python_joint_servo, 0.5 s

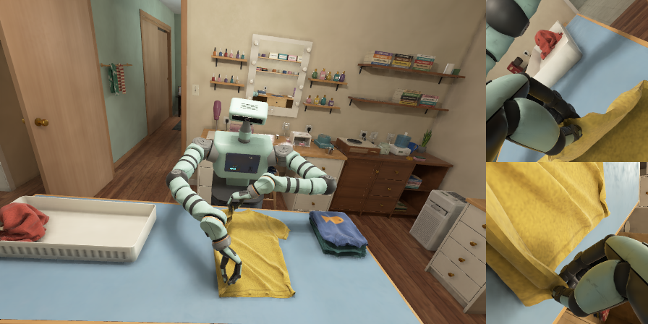R joints 91 36 -68 58 102 -59 -48, 722 -77 852, 53 -20 -83, 2 97 -23, 0, tips 13 37 102, 17 48 104, 4 47 104. L joints 88 51 -68 124 93 -48 21, 396 -49 904, 0 -23 -97, -8 97 -23, 0, tips 13 -36 102, 18 -46 105, 3 -45 104. Torso joints 157. Base. Camera 1224 -137 1514, -91 12 -41, 8 99 11
right.servo_j([1.592, 0.631, -1.186, 1.021, 1.788, -1.038, -0.834])
right.gripper.move(0.000)
right.move_thumb(0.013, 0.037, 0.102)
right.move_index(0.017, 0.048, 0.104)
right.move_middle(0.004, 0.047, 0.104)
left.servo_j([1.528, 0.885, -1.189, 2.161, 1.615, -0.837, 0.363])
left.gripper.move(0.000)
left.move_thumb(0.013, -0.036, 0.102)
left.move_index(0.018, -0.046, 0.105)
left.move_middle(0.003, -0.045, 0.104)
torso.move(0.157)
base.move(0.000, 0.000, 0.000)

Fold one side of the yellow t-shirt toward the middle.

right.servo_j([1.621, 0.560, -1.257, 1.011, 1.648, -1.011, -0.716])
right.move_thumb(0.014, 0.047, 0.097)
right.move_index(0.017, 0.039, 0.101)
right.move_middle(0.004, 0.043, 0.102)
left.servo_j([1.294, 1.085, -1.147, 2.230, 1.688, -0.688, 0.013])
left.move_thumb(0.015, -0.047, 0.097)
left.move_index(0.017, -0.035, 0.100)
left.move_middle(0.004, -0.043, 0.103)
